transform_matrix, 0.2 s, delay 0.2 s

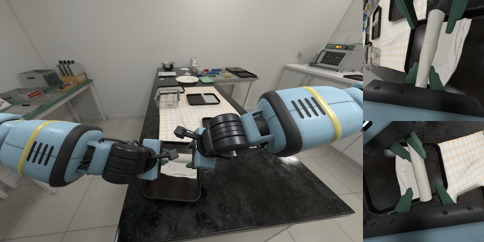R 489 -30 60, 42 31 -85, 91 -8 42, 56. L 506 61 36, 64 -30 -71, -73 7 -68, 27. Base. Head 0 35. Camera 209 0 407, 82 0 -57, 0 -100 0
right matrix: -0.062 0.905 0.421 0.489 0.946 -0.081 0.314 -0.030 0.318 0.417 -0.851 0.060; gripper: 0.056
left matrix: -0.254 -0.728 0.636 0.506 -0.951 0.067 -0.303 0.061 0.178 -0.682 -0.710 0.036; gripper: 0.027
base: 0.000 0.000 0.000
head: 0.002 0.612

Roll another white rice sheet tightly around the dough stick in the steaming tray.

right matrix: 0.031 0.983 0.180 0.497 0.935 -0.092 0.343 -0.032 0.354 0.158 -0.922 0.065
left matrix: -0.255 -0.727 0.638 0.507 -0.950 0.066 -0.304 0.061 0.178 -0.683 -0.708 0.037; gripper: 0.024
